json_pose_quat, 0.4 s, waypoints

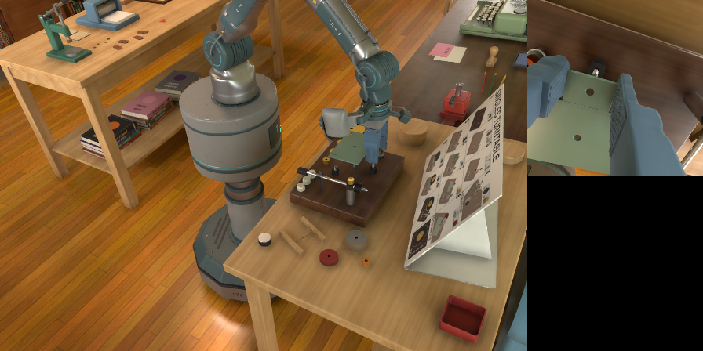R 512 -338 109, 0 -1 -100, -31 -95 0, 43. Base. Camera 540 -1332 876, -25 73 -63, 97 24 -10
{"arm": {"position": [0.512, -0.338, 0.109], "rotation": [0.003, 0.988, -0.157, 0.002], "gripper": 0.043}, "base": [0.000, 0.000, 0.000]}

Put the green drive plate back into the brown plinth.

{"arm": {"position": [0.511, -0.337, 0.102], "rotation": [0.002, 0.988, -0.157, 0.000], "gripper": 0.035}}
